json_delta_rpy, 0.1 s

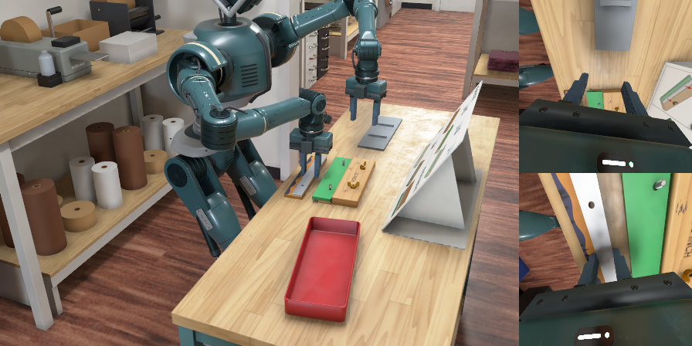R 381 -160 21, 0 0 -100, 99 16 0, 27. L 450 62 115, 0 0 -100, 99 -11 0, 60. Base. Camera 991 -1451 760, -46 76 -46, 86 50 -3

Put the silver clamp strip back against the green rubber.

{"right": {"position": {"x": 0.0, "y": -0.3, "z": 2.6}, "grip": 0.10}}
